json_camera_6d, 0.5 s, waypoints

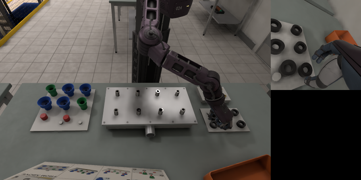R 335 132 622, -3 67 74, 73 52 -44, 40, tips 12 13 104, 20 65 105, 5 65 105, -8 34 56, -18 33 50. Base. Camera 583, 3 -67 -74
{"arm": {"position": [0.335, 0.132, 0.622], "rotation": [0.684, -0.530, 0.502, 0.729, 0.521, -0.443], "gripper": 0.040, "thumb": [0.012, 0.013, 0.104], "index": [0.020, 0.065, 0.105], "middle": [0.005, 0.065, 0.105], "ring": [-0.008, 0.034, 0.056], "little": [-0.018, 0.033, 0.050]}, "base": [0.000, 0.000, 0.000]}

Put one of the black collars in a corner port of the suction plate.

{"arm": {"position": [0.338, 0.144, 0.641], "rotation": [0.684, -0.530, 0.502, 0.729, 0.521, -0.443], "gripper": 0.040, "thumb": [0.012, 0.013, 0.104], "index": [0.020, 0.065, 0.105], "middle": [0.005, 0.066, 0.105], "ring": [-0.008, 0.034, 0.056], "little": [-0.018, 0.033, 0.050]}, "base": [0.000, 0.000, 0.000]}
